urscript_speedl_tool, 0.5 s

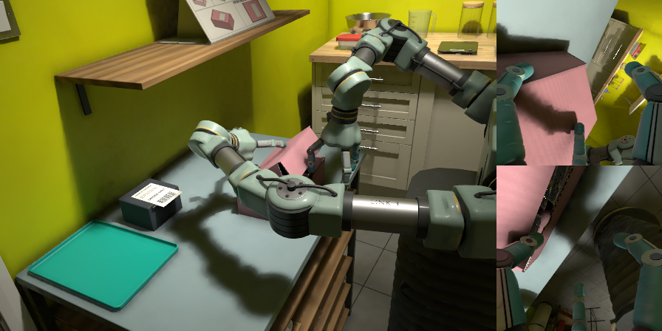R 180 506 858, -9 99 4, 91 10 -40, 105, tips 0 -62 147, 52 30 147, -52 30 147. L -12 487 977, 45 51 73, -52 -52 68, 133, tips 0 75 146, 64 -39 146, -65 -37 147. Base. Camera 1413, -4 48 88, 100 8 0

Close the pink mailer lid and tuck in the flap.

speedl(in_tool([0.002, -0.025, 0.012, 0.00, 0.00, 0.00]), a=5) # right
rq_move(62) # right
set_thumb([0.000, 0.000, 0.000]) # right
set_index([0.000, 0.000, 0.000]) # right
set_middle([0.000, 0.000, 0.000]) # right
speedl(in_tool([0.000, 0.000, 0.000, 0.00, 0.00, 0.00]), a=5) # left
rq_move(18) # left
set_thumb([0.000, 0.000, 0.000]) # left
set_index([0.000, 0.000, 0.000]) # left
set_middle([0.000, 0.000, 0.000]) # left
set_base([0.000, 0.000, 0.000])
